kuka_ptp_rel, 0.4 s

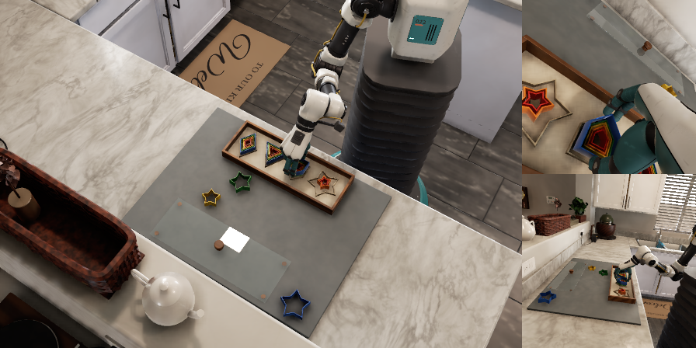R joints -3 16 124 0 -87 29, 401 -319 60, 1 1 -100, 92 -39 1, 57, tips 15 10 125, 24 82 125, 6 81 125, -10 43 57, -22 42 51. Torso joints 454. Base. Camera 1430 -257 1642, -52 -9 -85, -18 98 1

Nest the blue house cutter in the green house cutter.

PTP_REL {A1 -0.73, A2 -0.41, A3 -1.47, A4 -0.45, A5 2.17, A6 -0.04}
GRIP(41.6)
SET_thumb({thumb_x 0.9, thumb_y 1.5, thumb_z -0.7})
SET_index({index_x -0.1, index_y -1.3, index_z 0.3})
SET_middle({middle_x -0.3, middle_y -0.9, middle_z -0.4})
